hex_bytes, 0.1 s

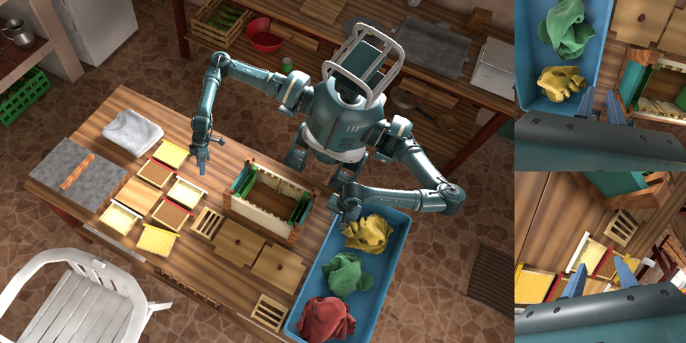R -153 1357 754, -4 92 -40, 30 -37 -88, 50. L 373 1275 515, 0 100 0, -87 0 48, 22. Base. Camera 1548, 5 88 48, 100 -6 0

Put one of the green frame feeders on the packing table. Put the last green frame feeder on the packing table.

81384C7B484A8497478BD7F48B8820800800800CC4800800800
